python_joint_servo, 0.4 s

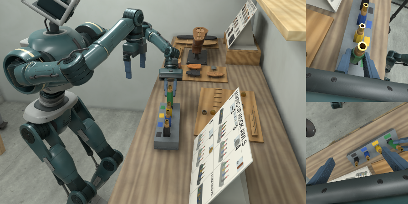R joints 103 11 -72 86 -78 111 -100, 417 2 1114, 0 0 -100, 0 100 0, 110. L joints 89 63 -98 103 118 -45 134, 494 183 934, 23 -67 -71, -95 -32 0, 28. Torso joints 358. Base. Camera 938 -950 1565, -37 79 -48, 91 42 -2
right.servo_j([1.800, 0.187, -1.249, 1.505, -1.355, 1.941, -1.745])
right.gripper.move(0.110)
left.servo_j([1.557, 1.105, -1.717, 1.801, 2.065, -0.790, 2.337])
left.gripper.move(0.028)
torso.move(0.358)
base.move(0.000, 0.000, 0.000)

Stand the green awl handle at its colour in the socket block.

left.servo_j([1.550, 1.105, -1.717, 1.799, 2.067, -0.783, 2.334])
left.gripper.move(0.017)
